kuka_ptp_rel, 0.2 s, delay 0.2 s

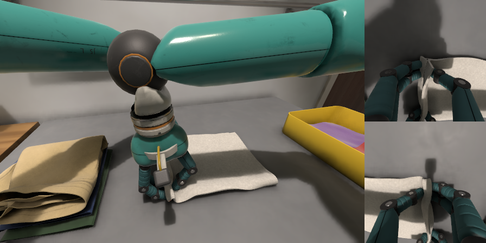R joints 72 30 -75 98 67 -91 -8, 393 -47 796, 1 -12 -99, 1 99 -12, 6, tips 0 -10 141, 12 13 144, -12 13 144. L joints 80 11 -68 48 -105 76 -40, 536 -46 796, 0 -12 -99, -1 -99 12, 8, tips 0 11 142, 12 -13 144, -12 -14 144. Torso joints 481. Base. Head -14 30. Camera 195 -21 1061, 84 -21 -50, -24 -97 0

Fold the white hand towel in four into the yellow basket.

R: PTP_REL {A1 0.06, A2 -0.21, A3 -0.01, A4 -0.44, A5 0.23, A6 -0.11, A7 -0.31}
R: GRIP(0.0)
R: SET_thumb({thumb_x 0.0, thumb_y 1.1, thumb_z 0.0})
R: SET_middle({middle_x 0.0, middle_y -1.1, middle_z -0.6})
L: PTP_REL {A1 -0.20, A2 0.53, A3 0.22, A4 0.94, A5 0.12, A6 -0.20, A7 0.24}
L: GRIP(0.0)
L: SET_thumb({thumb_x 0.0, thumb_y -0.9, thumb_z 0.0})
L: SET_middle({middle_x 0.0, middle_y 1.5, middle_z 0.5})
